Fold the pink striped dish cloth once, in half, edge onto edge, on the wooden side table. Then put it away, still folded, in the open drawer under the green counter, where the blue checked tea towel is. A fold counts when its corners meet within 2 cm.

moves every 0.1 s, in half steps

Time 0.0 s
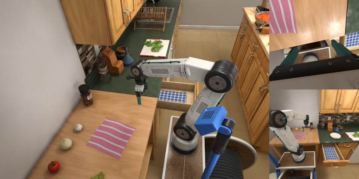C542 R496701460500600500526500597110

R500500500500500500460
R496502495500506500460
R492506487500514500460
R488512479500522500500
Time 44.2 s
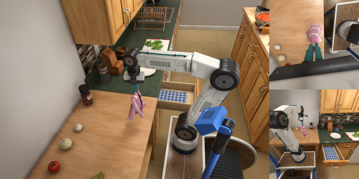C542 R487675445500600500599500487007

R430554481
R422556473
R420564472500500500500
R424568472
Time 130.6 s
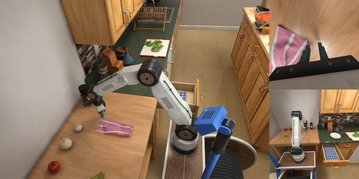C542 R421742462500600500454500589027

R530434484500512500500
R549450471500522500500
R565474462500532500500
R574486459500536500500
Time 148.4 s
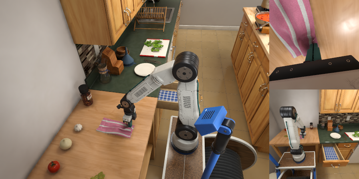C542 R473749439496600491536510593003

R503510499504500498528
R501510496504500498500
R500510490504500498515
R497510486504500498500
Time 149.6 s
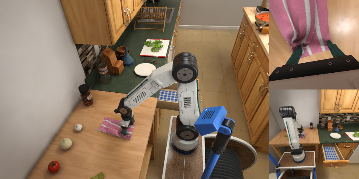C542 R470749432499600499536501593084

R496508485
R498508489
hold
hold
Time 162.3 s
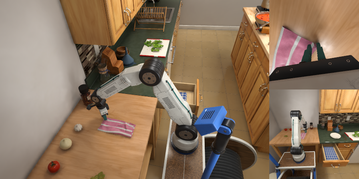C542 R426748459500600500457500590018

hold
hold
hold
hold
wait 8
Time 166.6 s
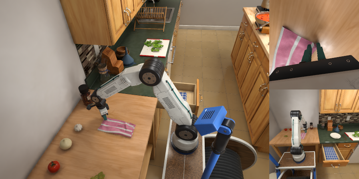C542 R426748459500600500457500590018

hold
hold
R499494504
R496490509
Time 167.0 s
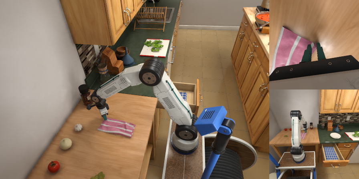C542 R426747459500600500457500590018

R491494516502500501500
R492500519504500501500
R493502517504500501500
R494506513
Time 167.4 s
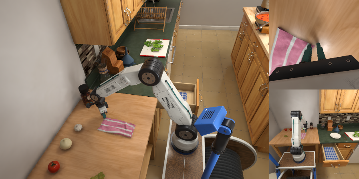C542 R424747463499600502457498590018

R497508505
R500508500
R501508498
R501508498
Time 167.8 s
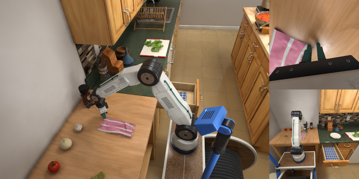C542 R424749463499600502457498590018

hold
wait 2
R501482498
R504456498500504500517
R518442488500524500500
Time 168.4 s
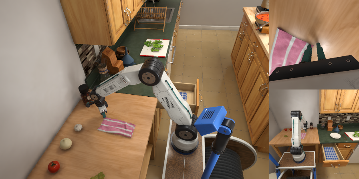C542 R424744463499600502458498591018

R534446475500548500500
R553464461499574502500
R566486453499592502500
R571494449500600500500
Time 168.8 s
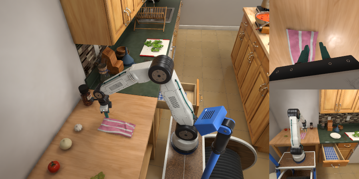C542 R435736455499600502510498599034

R572494448498602499500
R572494448497602501500
R573496451499602502500
R574496449499602502500
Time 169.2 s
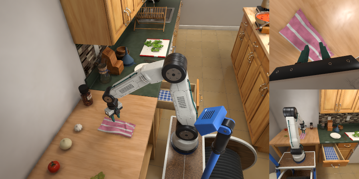C542 R452735444500600502578499563034

R572494448497600501500
R568494450497598501500
R563496454498590499500
R550496466498570499500
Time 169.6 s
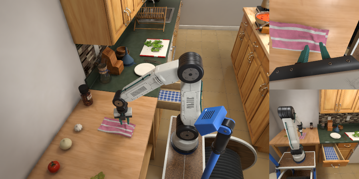C542 R467734433500600501600500494034

R533498477498548499500
R516500487500524500500
hold
hold
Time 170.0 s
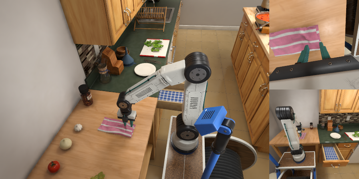C542 R472734430500600501596500471034

R500500500498500499500
hold
hold
R498518503500500500504
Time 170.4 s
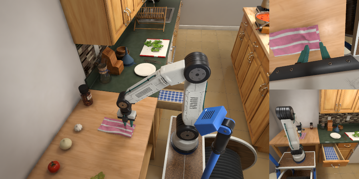C542 R472734430501600500596499471034

R497538505501500503500
R497546505
R498544503
R499540502
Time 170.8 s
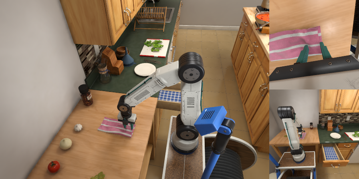C542 R471743431500600500596500471038

R502532501
R500518500
hold
hold
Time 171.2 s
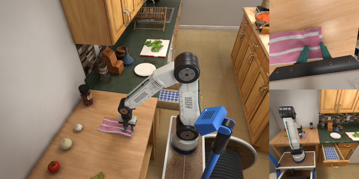C542 R471748431499600500596501471038

hold
R502502501
R500506500
R500508500
R500508500
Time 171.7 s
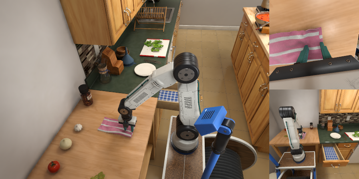C542 R471749431499600500596501471038

R500508500
R500510500
hold
R500510500500500500497
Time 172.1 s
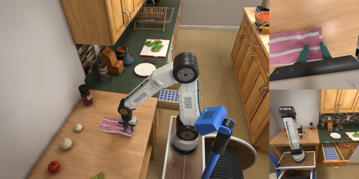C542 R471749431500600500596500471039

R500510500500500500490
R500510500502500501490
R500510500501500503490
R500510500499500502509
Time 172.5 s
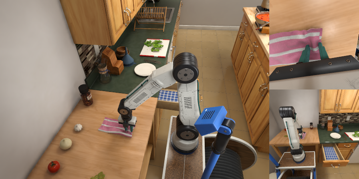C542 R471749431500600500596500471029

hold
hold
hold
hold
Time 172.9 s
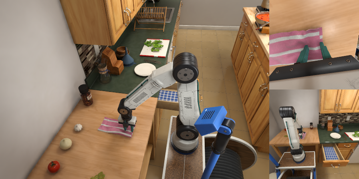C542 R471749431500600500596500471038

hold
R500510500502500501493
R499510502502500501490
R496510502500500500490
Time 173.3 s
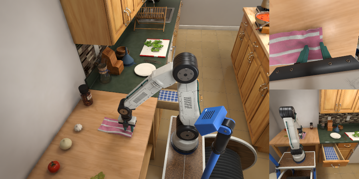C542 R471749431500600500596500471038

hold
R494510501
R494510501501500503490
R493510503501500503490
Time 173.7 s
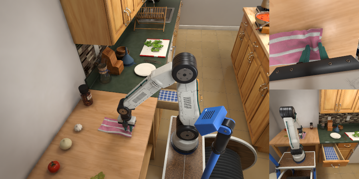C542 R470749431500600500596500471028

R493510503502500501490
hold
R496510502499500502491
R493510503499500502491
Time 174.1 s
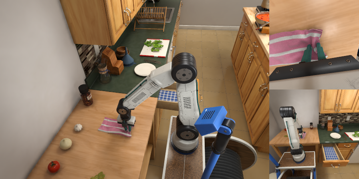C542 R469749431500600500596500471019

R493510503502500501491
R494510501502500501495
R494510501500500500495
R496508502500500500495
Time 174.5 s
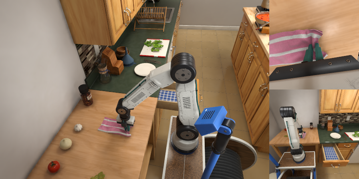C542 R468749432500600500596500471003

hold
R500506500
R500502500
R497492501
R496480502
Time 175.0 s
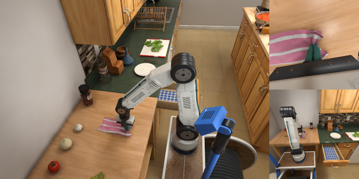C542 R468747432500600500596500471003

R493468503
R493466503
R496478502
hold
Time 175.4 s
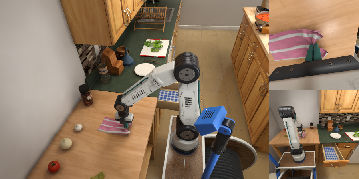C542 R467742432500600500596500471003

hold
hold
hold
hold
hold
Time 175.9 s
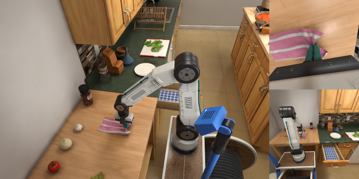C542 R467742432500600500596500471003

R494476501
R488452504
R484434506
R481424506
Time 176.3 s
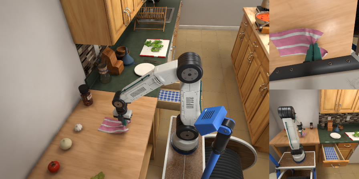C542 R464733433500600500596500471003

R481420506500502500500
R480424508
R484440506
R491458503
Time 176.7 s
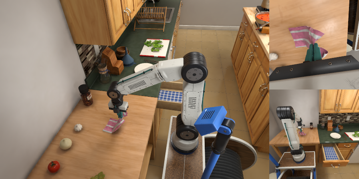C542 R460716435500600500596500470003

R496478502
hold
hold
R500500500
hold
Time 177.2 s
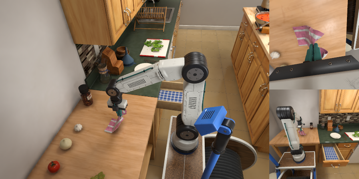C542 R460714435500600500596500470003

R500496500
R497476501
R494450501
R494424501
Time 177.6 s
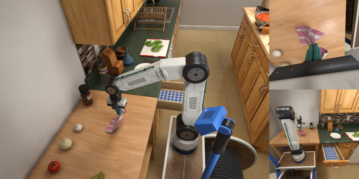C542 R459708435500600500596500470003

R497406508
R511406527
R529420546
R549450566500498500500
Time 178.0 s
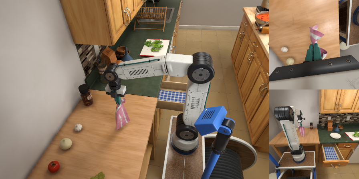C542 R462688441500600500596500471003

R560478578
R567494583
R569502584
R569506584
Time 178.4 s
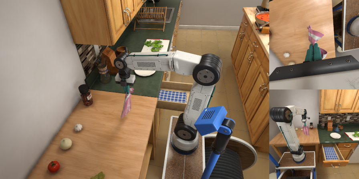C542 R476685459499600499596501471003

R568506585
R568506585501498498500
R569506584
R569506584
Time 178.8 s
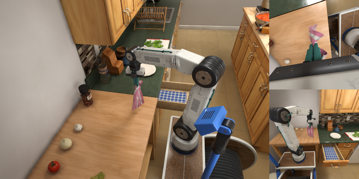C542 R490686477499600499596501472003

R569506586
R569506586
R568506585
R568504585501498498500
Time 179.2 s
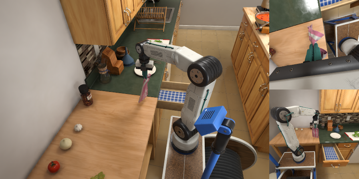C542 R505687496499600499596501472003

R569506586
R570506585
R569506584
R568506585503498499500
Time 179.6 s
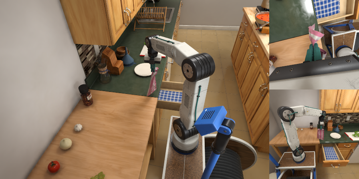C542 R520688515499600499596501473003

R569506586
R570506585
R568506585
R568508585
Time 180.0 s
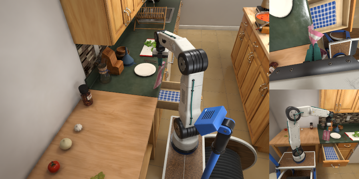C542 R535689534499600500597501474003

R567514583501498498500
R556536570
R543558554
R524558531
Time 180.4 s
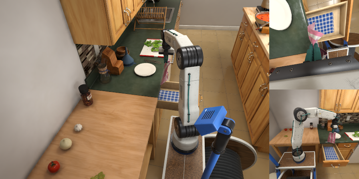C542 R548696549499600500597501475003

R508546510
R502524501501500498500
hold
R500500500
